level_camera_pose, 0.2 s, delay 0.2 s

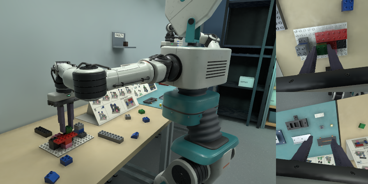R 220 145 1336, 0 100 0, -76 0 -65, 57. L -298 368 739, 0 100 0, -52 0 -86, 30. Base. Camera 438, 1 25 97, 100 -4 0
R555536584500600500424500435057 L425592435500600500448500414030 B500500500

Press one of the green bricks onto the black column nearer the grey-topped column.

R555536584500600500424500436057 L426593434500600500448500414021
